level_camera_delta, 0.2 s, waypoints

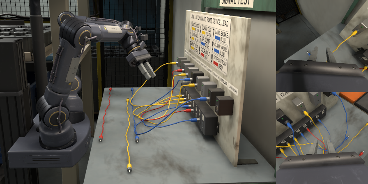R 53 311 1334, 53 77 -37, -58 0 -82, 29. L 26 312 1812, 41 77 49, 77 0 -64, 30. Base. Camera 532, 0 28 96, 100 0 0

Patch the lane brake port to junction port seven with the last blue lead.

R485506462500520500500 L481504504500483500500 B500500500
